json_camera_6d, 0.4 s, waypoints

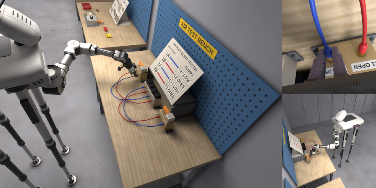R -45 -160 1487, 39 51 77, -33 -70 63, 14. Base. Camera 1880, 11 -69 -72
{"arm": {"position": [-0.045, -0.160, 1.487], "rotation": [-0.861, 0.497, 0.111, -0.326, -0.705, 0.630], "gripper": 0.014}, "base": [0.000, 0.000, 0.000]}

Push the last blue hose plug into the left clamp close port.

{"arm": {"position": [-0.033, -0.162, 1.491], "rotation": [-0.859, 0.500, 0.113, -0.327, -0.704, 0.630], "gripper": 0.000}, "base": [0.000, 0.001, 0.000]}
